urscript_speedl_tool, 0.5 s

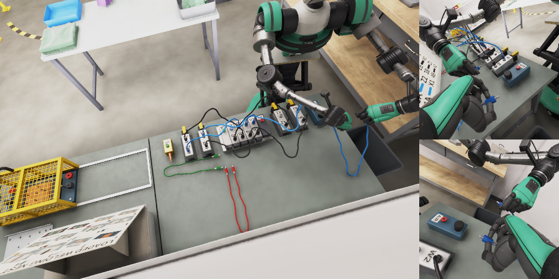R 484 841 485, -4 98 22, 98 0 19, 2, tips 18 34 106, 19 58 108, 6 45 62, -10 43 55, -22 42 50. L 626 833 505, -1 98 20, 100 0 4, 3, tips 18 -34 106, 19 -58 108, 7 -45 63, -10 -43 56, -22 -42 51. Base. Camera 992, -8 89 45, 100 9 0

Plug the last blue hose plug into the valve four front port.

speedl(in_tool([0.025, -0.031, -0.065, 0.00, -0.08, 0.02]), a=5) # right
rq_move(255) # right
set_thumb([0.000, 0.000, 0.000]) # right
set_index([0.000, 0.000, 0.000]) # right
set_middle([0.000, 0.000, 0.000]) # right
set_ring([0.000, 0.000, 0.000]) # right
set_little([0.000, 0.000, 0.000]) # right
speedl(in_tool([0.025, 0.012, -0.053, 0.00, -0.05, -0.05]), a=5) # left
rq_move(254) # left
set_thumb([0.000, 0.000, 0.000]) # left
set_index([0.000, 0.000, 0.000]) # left
set_middle([0.000, 0.000, 0.000]) # left
set_ring([0.000, 0.000, 0.000]) # left
set_little([0.000, 0.000, 0.000]) # left
set_base([0.000, 0.000, 0.000])
